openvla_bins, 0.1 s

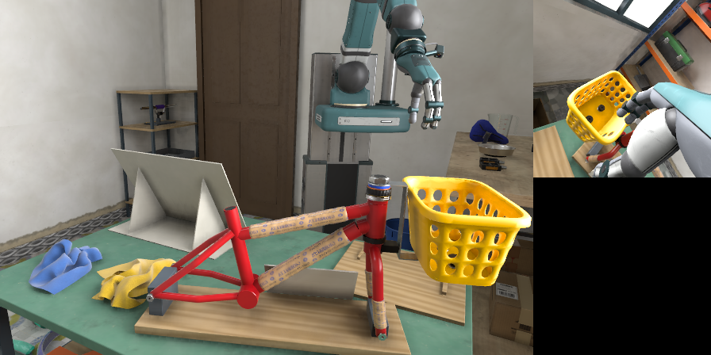R 326 -122 811, -1 97 26, 2 26 -97, 69, tips 15 5 124, 24 89 125, 6 89 125. Base. Camera 1234, 2 -97 -26

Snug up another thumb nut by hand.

done
